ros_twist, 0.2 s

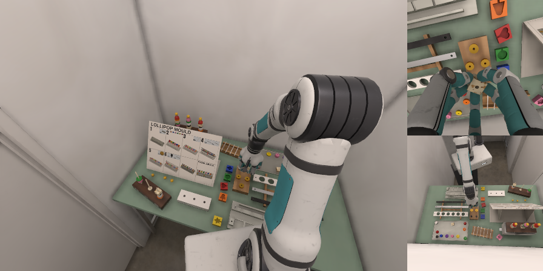R 455 -109 160, 1 0 -100, 100 -3 1, 22, tips 0 -18 146, 19 -7 147, 13 16 147, -11 15 146, -19 -6 147. Base. Camera 22 175 878, 69 -10 -72, -14 -99 0

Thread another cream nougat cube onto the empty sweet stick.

twist: {linear: {x: -0.079, y: 0.213, z: 0.054}, angular: {x: 0.00, y: -0.02, z: 0.20}}
gripper: {position: 0.007}
thumb: {thumb_x: 0.000, thumb_y: 0.000, thumb_z: 0.000}
index: {index_x: 0.000, index_y: 0.000, index_z: 0.000}
middle: {middle_x: 0.000, middle_y: 0.000, middle_z: 0.000}
ring: {ring_x: 0.006, ring_y: 0.006, ring_z: 0.000}
little: {little_x: 0.000, little_y: 0.000, little_z: 0.000}
cmd_vel: {linear: {x: 0.000, y: 0.000}, angular: {z: 0.00}}
